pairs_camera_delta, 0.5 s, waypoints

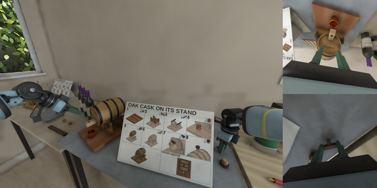R 437 298 548, 0 94 34, 84 -19 52, 41. L -341 93 541, 44 48 76, -77 -23 60, 42. Base. Camera 494, 0 -94 -34

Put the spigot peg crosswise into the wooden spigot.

R: position x=+0 y=-18 z=-6 rotation rx=+0.1 ry=-0.1 rz=+0.2 grip=-9 | L: position x=+0 y=+0 z=+0 rotation rx=+0.1 ry=+0.1 rz=+0.1 | base forward=+0 left=+0 turn_left=+0.0
